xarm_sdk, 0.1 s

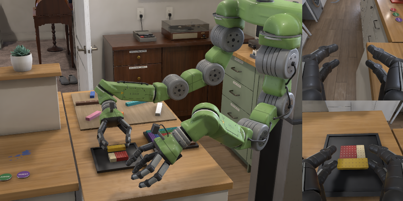R 626 43 953, 0 82 -57, 100 0 0, 63, tips 18 -40 147, 18 40 146, -18 40 146, -18 -41 146. L 632 399 1037, 82 0 -58, 0 -100 0, 58, tips 18 37 147, 18 -37 147, -18 -37 147, -18 38 147. Base. Camera 856 1367 1641, -25 -90 -36, -96 27 0
right.set_servo_cartesian([625.9, 43.1, 953.4, 179.6, -55.4, 90.6])
right.set_gripper_position(428)
right.move_thumb(18.4, -39.7, 146.6)
right.move_index(18.4, 39.7, 146.5)
right.move_middle(-18.4, 40.1, 146.4)
right.move_ring(-18.4, -40.5, 146.4)
left.set_servo_cartesian([632.3, 398.9, 1036.9, -179.9, -54.9, 0.1])
left.set_gripper_position(392)
left.move_thumb(18.4, 37.3, 146.7)
left.move_index(18.4, -37.0, 146.6)
left.move_middle(-18.4, -37.1, 146.6)
left.move_ring(-18.4, 37.5, 146.9)
base.move(0.0, 0.0, 0.0)

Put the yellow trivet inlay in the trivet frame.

right.set_servo_cartesian([627.1, 43.9, 946.7, 179.9, -55.9, 90.2])
right.move_thumb(18.4, -39.9, 147.0)
right.move_index(18.4, 39.5, 146.4)
right.move_middle(-18.4, 34.0, 145.8)
right.move_ring(-18.4, -33.6, 146.2)
left.set_servo_cartesian([632.4, 398.8, 1036.9, -179.8, -54.9, 0.0])
left.set_gripper_position(391)
left.move_index(18.4, -36.8, 146.6)
left.move_middle(-18.4, -36.3, 145.8)
left.move_ring(-18.4, 38.0, 146.7)
base.move(-0.1, -0.2, 0.0)
